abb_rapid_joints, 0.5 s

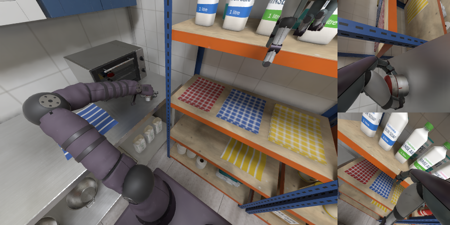R joints -57 15 10 64 -44 99 52, 414 25 891, 0 0 -100, 100 0 0, 114, tips 15 -25 137, 24 109 141, 6 109 141, -9 32 71, -22 32 63. L joints -70 -31 -94 115 -39 15 -73, 522 581 417, 43 44 -79, -71 71 0, 56, tips 15 -7 140, 24 -78 140, 6 -78 140, -9 -36 58, -23 -35 52. Torso joints 466. Camera 36 48 1000, 55 39 -73, 58 -82 0
T_ROB_R: MoveAbsJ [-57.1,14.8,9.6,64.2,-44.5,98.7,51.6], vmax, fine, tool0;
T_ROB_R: g_MoveTo 114.2;
T_ROB_R: Set_thumb [15.1,-24.7,137.3];
T_ROB_R: Set_index [23.7,109.1,140.7];
T_ROB_R: Set_middle [6.1,109.4,140.6];
T_ROB_R: Set_ring [-9.1,32.3,70.7];
T_ROB_R: Set_little [-21.9,31.5,62.5];
T_ROB_L: MoveAbsJ [-70.4,-31.2,-93.7,114.9,-39.2,15.1,-72.6], vmax, fine, tool0;
T_ROB_L: g_MoveTo 55.8;
T_ROB_L: Set_thumb [15.3,-6.9,139.6];
T_ROB_L: Set_index [23.6,-77.8,140.3];
T_ROB_L: Set_middle [6.0,-77.6,140.0];
T_ROB_L: Set_ring [-9.0,-35.5,57.9];
T_ROB_L: Set_little [-23.0,-34.6,52.1];
Set_torso [466.3];

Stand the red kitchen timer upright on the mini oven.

T_ROB_R: MoveAbsJ [-57.1,14.7,9.6,64.3,-44.5,98.6,51.6], vmax, fine, tool0;
T_ROB_R: Set_thumb [15.1,-24.4,137.4];
T_ROB_R: Set_index [23.5,109.2,140.7];
T_ROB_R: Set_middle [5.4,109.5,140.6];
T_ROB_R: Set_ring [-9.1,32.3,70.6];
T_ROB_R: Set_little [-22.0,31.5,62.4];
T_ROB_L: MoveAbsJ [-67.8,-30.7,-89.1,113.9,-38.0,18.2,-72.4], vmax, fine, tool0;
T_ROB_L: g_MoveTo 41.1;
T_ROB_L: Set_thumb [16.3,-24.2,137.9];
T_ROB_L: Set_index [22.6,-67.8,138.3];
T_ROB_L: Set_middle [6.0,-68.8,137.9];
T_ROB_L: Set_ring [-9.0,-35.0,58.3];
T_ROB_L: Set_little [-23.2,-34.7,51.8];
